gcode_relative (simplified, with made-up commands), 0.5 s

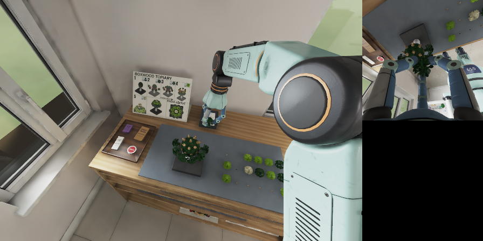R 493 223 1093, -15 7 -99, -78 -62 8, 26, tips 0 -19 146, 16 10 145, -22 12 146. Base. Head 15 48. Camera 44 230 1573, 65 17 -74, 26 -97 0

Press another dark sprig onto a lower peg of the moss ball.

G91 G1 X35.0 Y62.5 Z-32.8 A-0.3 B-0.4 C1.0 S11.2
